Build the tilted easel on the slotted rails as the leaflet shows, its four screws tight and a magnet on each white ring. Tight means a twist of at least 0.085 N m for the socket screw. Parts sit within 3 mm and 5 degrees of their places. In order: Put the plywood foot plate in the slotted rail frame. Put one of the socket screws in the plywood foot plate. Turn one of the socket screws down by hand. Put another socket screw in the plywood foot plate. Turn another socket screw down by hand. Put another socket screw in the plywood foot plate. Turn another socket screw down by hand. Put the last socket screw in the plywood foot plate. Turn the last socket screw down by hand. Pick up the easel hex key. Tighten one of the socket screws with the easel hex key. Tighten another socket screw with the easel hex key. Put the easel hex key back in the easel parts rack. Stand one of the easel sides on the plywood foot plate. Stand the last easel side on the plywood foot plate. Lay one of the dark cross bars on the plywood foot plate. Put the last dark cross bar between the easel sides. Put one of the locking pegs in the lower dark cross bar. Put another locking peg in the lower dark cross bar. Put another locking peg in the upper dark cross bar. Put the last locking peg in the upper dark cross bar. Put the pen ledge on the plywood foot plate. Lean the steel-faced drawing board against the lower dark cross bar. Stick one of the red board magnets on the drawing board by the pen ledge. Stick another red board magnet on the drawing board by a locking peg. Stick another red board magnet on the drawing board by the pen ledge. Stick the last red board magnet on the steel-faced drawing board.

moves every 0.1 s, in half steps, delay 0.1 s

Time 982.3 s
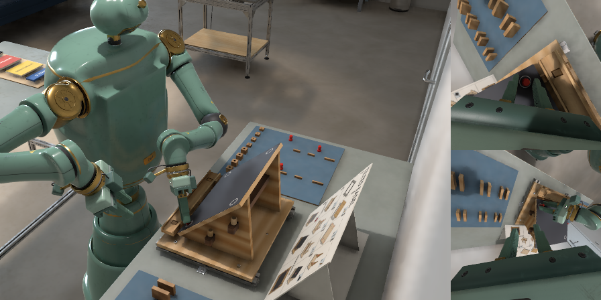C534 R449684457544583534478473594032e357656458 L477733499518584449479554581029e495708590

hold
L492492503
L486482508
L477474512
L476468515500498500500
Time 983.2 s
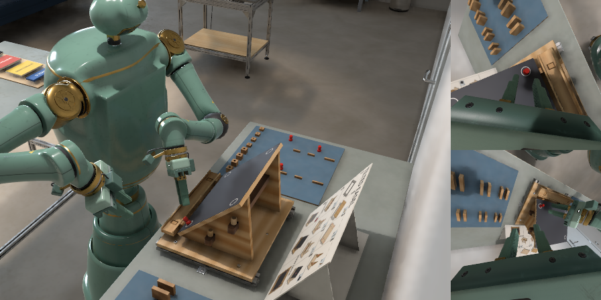C534 R449684457544583534478473594032e357656458 L478721507519583448469555577029e496709591

L567450560494470512500
L565452561492470513500
L568456564492470513500e532494543
L569462566494468512500
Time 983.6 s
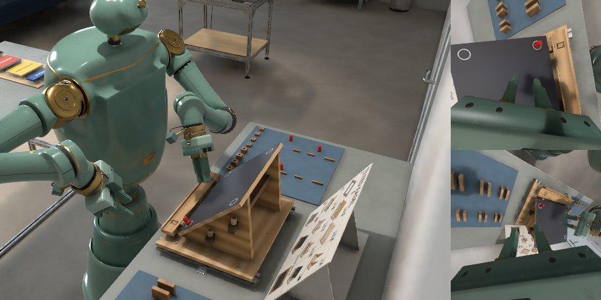C534 R449684457544583534478473594032e357656458 L492711519522582447448556565029e502708600

L566474568495468514500
L562482571494468515500e532492563
L560486575492468513500
L560486578492468513500
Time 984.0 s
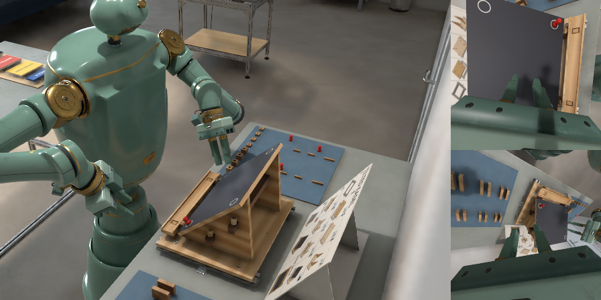C534 R449684457544583534478473594032e357656458 L505705534526582449430552548029e510707611

L560486578494468515500e523490575
L560486575494468515500
L559488573492468513500
L558488574492468513500e509488576
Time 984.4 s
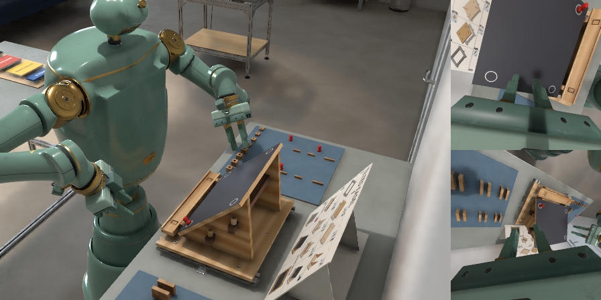C534 R449684457544583534478473594032e357656458 L518702549529582450416547528029e515705627

L558502572494470512500
L560518565494474512500
L563530565494474512500e466526562
L564536567496476511500
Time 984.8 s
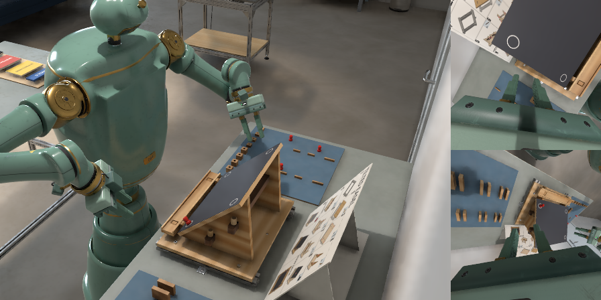C534 R449684457544583534478473594032e357656458 L530704564532582452408539507029e514705643

L567538567494476509500e460526550
L565534561496478508500
L541520539498486504500
L515506514498494501500
